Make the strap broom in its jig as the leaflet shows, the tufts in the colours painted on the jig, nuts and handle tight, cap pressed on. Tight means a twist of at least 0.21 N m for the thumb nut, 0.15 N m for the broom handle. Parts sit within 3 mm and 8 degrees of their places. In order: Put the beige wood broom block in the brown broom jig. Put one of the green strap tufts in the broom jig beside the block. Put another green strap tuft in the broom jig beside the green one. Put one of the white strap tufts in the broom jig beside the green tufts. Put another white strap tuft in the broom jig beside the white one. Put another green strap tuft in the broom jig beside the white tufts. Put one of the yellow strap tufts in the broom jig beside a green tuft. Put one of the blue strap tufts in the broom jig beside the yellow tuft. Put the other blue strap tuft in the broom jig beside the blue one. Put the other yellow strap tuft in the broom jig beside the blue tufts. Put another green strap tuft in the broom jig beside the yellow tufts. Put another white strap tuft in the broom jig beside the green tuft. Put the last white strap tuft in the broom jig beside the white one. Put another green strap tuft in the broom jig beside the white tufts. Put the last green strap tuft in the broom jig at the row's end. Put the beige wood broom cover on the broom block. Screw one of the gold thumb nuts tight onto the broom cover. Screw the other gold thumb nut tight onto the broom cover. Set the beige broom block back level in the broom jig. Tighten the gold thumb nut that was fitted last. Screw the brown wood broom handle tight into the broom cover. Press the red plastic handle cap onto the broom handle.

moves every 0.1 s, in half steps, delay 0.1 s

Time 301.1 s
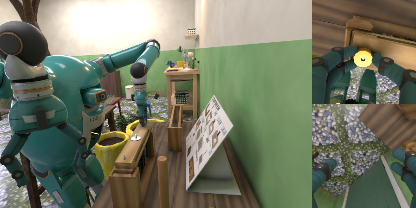C516 R444553330500600500581500558083t500449645i512550647m488550647e370489327 L480577448500600500495500400020t500519645i512482647m488483646e494495518

L497498500500554500500
L498498499500550500500
L498498499500542500500e500498500
L500498500500530500500
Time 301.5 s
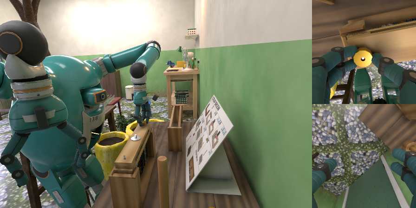C516 R444553330500600500581500558083t500449645i512550647m488550647e369489327 L479577449500600500457500410020t500519645i512482647m488483646e495497518

L500498500500516500500
hold
hold
hold
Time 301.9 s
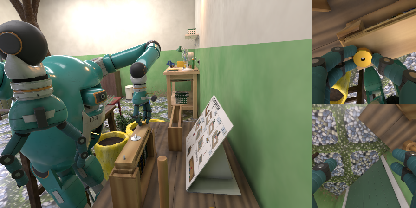C516 R444553330500600500581500558083t500449645i512550647m488550647e369489327 L479577449500600500445500417020t500519645i512482647m488482646e495497518

hold
hold
L500496500
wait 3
L500498500500512500500
L498498499500524500500
L497498500500538500500
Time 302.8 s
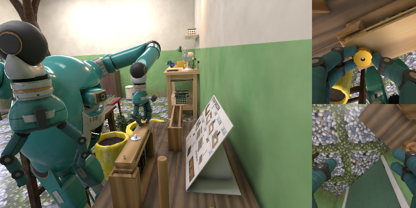C516 R444553330500600500581500558083t500449645i512550647m488550647e369489327 L479577449500600500440500420020t500519645i512482647m488482646e495497518

L497498500500548500500
L500498500500552500500
L500498500500552500500
L500498500500552500500e499500502
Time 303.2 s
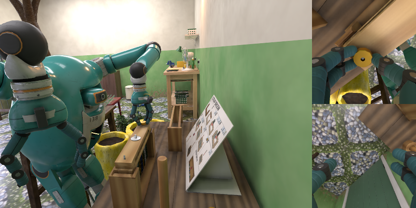C516 R444553330500600500581500558083t500449645i512550647m488550647e369489327 L479577449500600500416500445020t500519645i512482647m488482647e495498519

L500498500500552500500t500480492m500515494
L500498500500542500500
L500500500500530500500
L500498500500516500500
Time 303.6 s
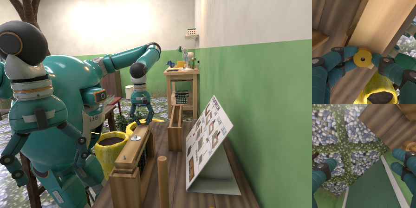C516 R444553330499600500581500558083t500449645i512550647m488550647e370488327 L479577449500600500403500476020t500519645i512482647m488482646e495499519

hold
hold
L500498500500510500500
L500498500500524500500
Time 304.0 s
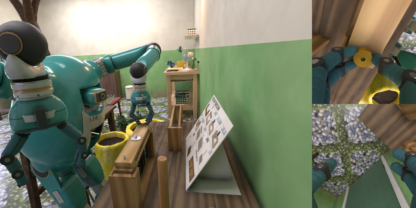C516 R444553330500600500581500558083t500449645i512550647m488550647e370488327 L479577449500600500402500481020t500519645i512482647m488482646e495499519

L499498502500538500500
L499498502500548500500
L499498502500552500500
L499498502500552500500e500498500
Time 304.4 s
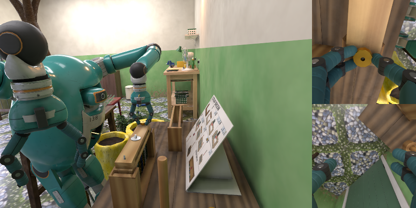C516 R444553330500600500581500558083t500449645i512550647m488550647e370488327 L479577449500600500401500515020t500519645i512482647m488482646e495501520

L499498502500552500500
L499498502500552500500
L500498500500542500500
L500498500500530500500
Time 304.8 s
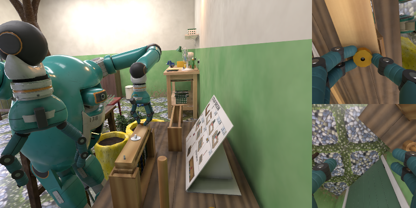C516 R444553330500600500581500558083t500449645i512550647m488550647e369489327 L479577449500600499413500549020t500519645i512482647m488482646e496501520

L500496500500516500500
hold
hold
L500498500500510500500
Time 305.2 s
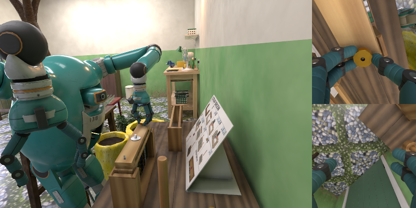C516 R444553330500600500581500558083t500449645i512550647m488550647e369489327 L479577449500600499417500555020t500519645i512482647m488482647e496501520

L500498500500524500500
L502498501500538500500
L502498501500548500500
L502498501500552500500e498496499
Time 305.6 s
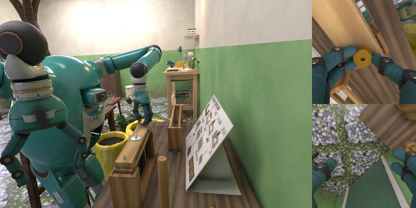C516 R444553330500600500581500558083t500449645i512550647m488550647e369489327 L479577449500600500434500575020t500519645i512482647m488482646e496503521

L500496500501552498500
L500496500501552498500
L500498500500550500500
L502498501500542500500
